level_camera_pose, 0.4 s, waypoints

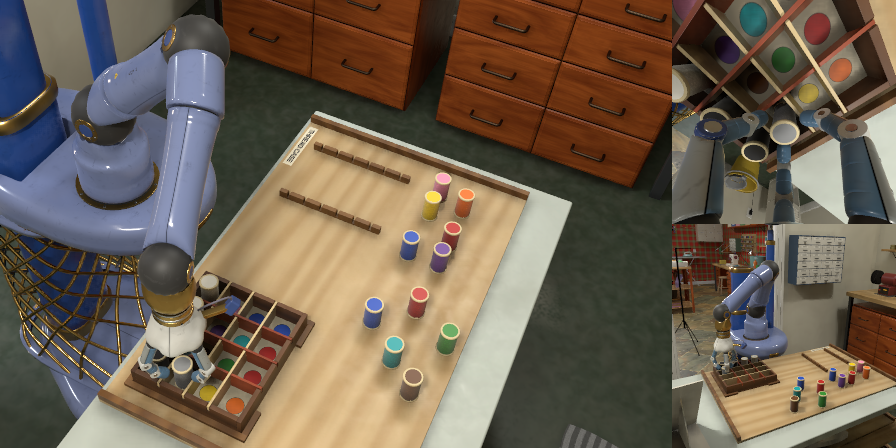R -181 1103 657, 0 100 0, -8 0 -100, 42, tips 0 -29 146, 25 15 146, -25 14 146. Base. Camera 1172, 4 75 66, 100 -6 0
R455776414500600500492500400042t500500500i500500500m500500500 B500500500

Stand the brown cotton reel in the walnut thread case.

R460768414501600499492500400043t500499500
